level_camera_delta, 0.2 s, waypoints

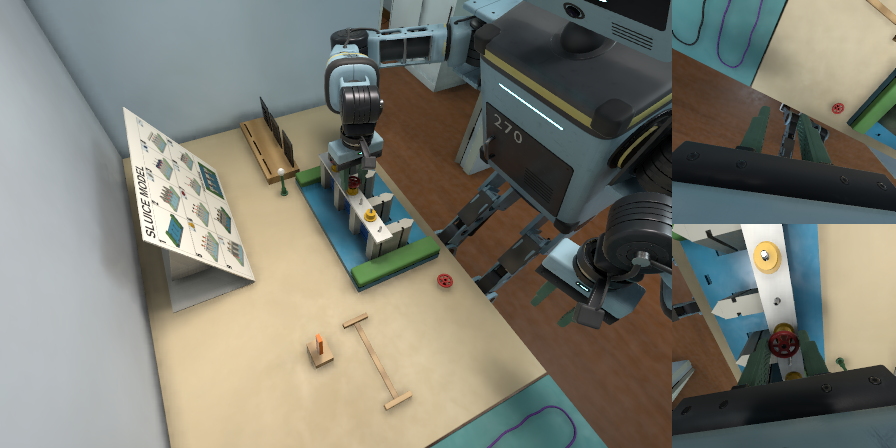R 49 601 594, 0 100 0, -88 0 -47, 36. L 355 525 236, 1 100 1, -66 0 75, 36. Base. Camera 757, 1 79 61, 100 -1 0

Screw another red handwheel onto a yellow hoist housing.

R500500500500513500464 L500500500 B500500500
